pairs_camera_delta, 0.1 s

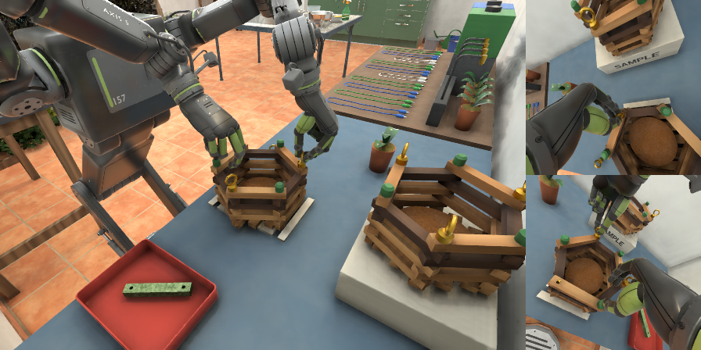R -82 -39 593, 2 78 62, 83 33 -44, 34, tips 15 22 124, 24 71 126, 7 72 126, -10 40 66, -21 39 60. L 88 -46 591, -31 71 63, -93 -35 -7, 0, tips 16 -38 124, 23 -52 126, 5 -54 125, -10 -40 58, -21 -41 53. Base. Camera 482, -3 -78 -62

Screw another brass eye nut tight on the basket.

R: position x=-1 y=+6 z=+5 rotation rx=-0.5 ry=+0.1 rz=+0.0 grip=+1 thumb thumb_x=+1 thumb_y=-1 thumb_z=+1 index index_x=+0 index_y=+0 index_z=+0 ring ring_x=+0 ring_y=+0 ring_z=+0 little little_x=+0 little_y=+0 little_z=+0 | L: position x=-1 y=+1 z=+0 rotation rx=+0.9 ry=+20.1 rz=+16.5 grip=-1 thumb thumb_x=+2 thumb_y=-23 thumb_z=-10 index index_x=-2 index_y=+13 index_z=-5 middle middle_x=+0 middle_y=+11 middle_z=-6 ring ring_x=+0 ring_y=+0 ring_z=+0 little little_x=+0 little_y=-1 little_z=-1 | base forward=+0 left=+0 turn_left=+0.0
